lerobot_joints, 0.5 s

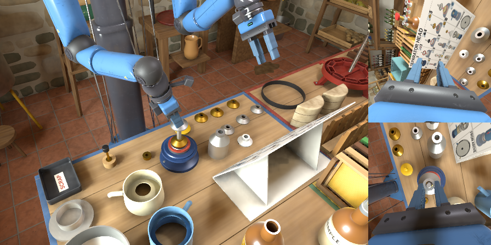R joints -19 5 100 19 -96 117, 450 -13 196, 2 34 -94, 100 -7 0, 27. L joints 5 3 132 0 -95 97, 529 260 385, 64 7 -77, -75 -19 -64, 39. Torso joints 815. Base. Camera 987 -316 776, -61 38 -69, 52 85 1
{"right_j1.pos": -19.2, "right_j2.pos": 5.1, "right_j3.pos": 99.7, "right_j4.pos": 18.5, "right_j5.pos": -96.2, "right_j6.pos": 116.7, "right_grip.pos": 28, "left_j1.pos": 5.5, "left_j2.pos": 3.0, "left_j3.pos": 131.7, "left_j4.pos": -0.4, "left_j5.pos": -94.6, "left_j6.pos": 96.6, "left_grip.pos": 41, "t1.pos": 815.2, "forward.pos": 0.0, "left.pos": 0.0, "turn_left.pos": 0.0}

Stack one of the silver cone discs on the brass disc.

{"right_j1.pos": -19.1, "right_j2.pos": 4.6, "right_j3.pos": 87.9, "right_j4.pos": 18.5, "right_j5.pos": -84.6, "right_j6.pos": 112.8, "right_grip.pos": 1, "left_j1.pos": 5.5, "left_j2.pos": 2.9, "left_j3.pos": 131.7, "left_j4.pos": -0.4, "left_j5.pos": -94.6, "left_j6.pos": 96.6, "left_grip.pos": 41, "t1.pos": 815.2, "forward.pos": 0.2, "left.pos": -0.2, "turn_left.pos": 0.0}
